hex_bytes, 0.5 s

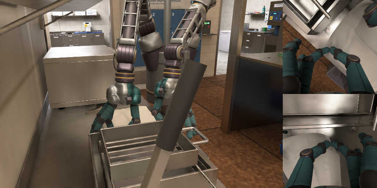R -96 489 902, -9 98 -17, -96 -13 -24, 0, tips 0 -13 233, 37 125 232, 0 14 236, -37 125 232. L 113 491 969, -10 97 -22, -88 2 48, 0, tips 0 13 232, 37 -124 232, 0 -13 235, -37 -123 232. Camera 525, 0 32 95, 100 1 0

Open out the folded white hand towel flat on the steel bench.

80580D806800800800FFF8007E781280081D7F280081D80D80081D7F2813806808800800800FFF80080D8008007D87F28007E180E8007DB7F4
